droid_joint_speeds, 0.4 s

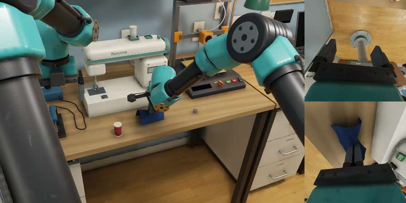R joints -11 61 89 -70 22 -28, 799 -73 54, 42 3 -91, 90 15 42, 3. L joints -10 28 101 -24 57 24, 609 250 283, 0 0 -100, 0 -100 0, 94. Camera -64 214 699, 79 -26 -56, -29 -96 3

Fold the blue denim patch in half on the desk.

[0.15, -0.05, 0.22, -1.63, 0.03, 1.70, 1.00, 0.00, 0.00, 0.00, 0.00, 0.00, 0.00, 0.00]
